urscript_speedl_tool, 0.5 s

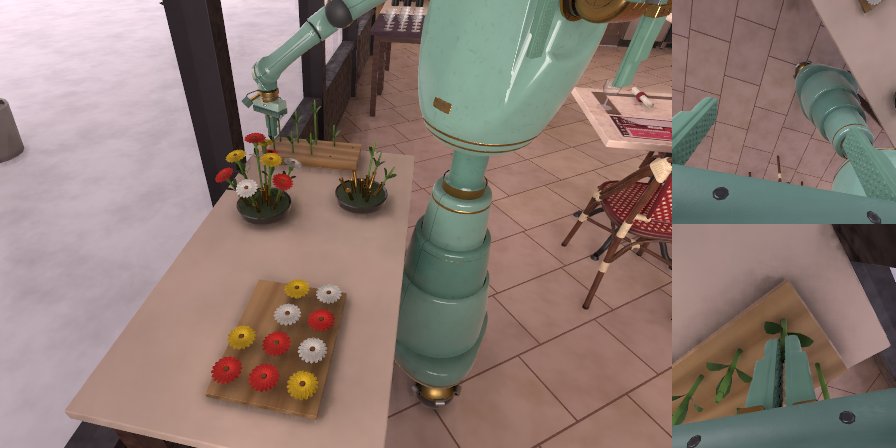R -221 641 1288, 0 100 0, -84 0 55, 5. L 295 158 508, 0 100 0, -49 0 87, 110. Base. Camera 1551, 0 63 77, 100 0 0

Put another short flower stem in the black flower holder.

speedl(in_tool([-0.001, 0.002, -0.068, 0.00, 0.00, 0.00]), a=5) # right
rq_move(255) # right
speedl(in_tool([0.000, 0.000, 0.000, 0.00, 0.00, 0.00]), a=5) # left
rq_move(0) # left
set_base([0.000, 0.000, 0.000])
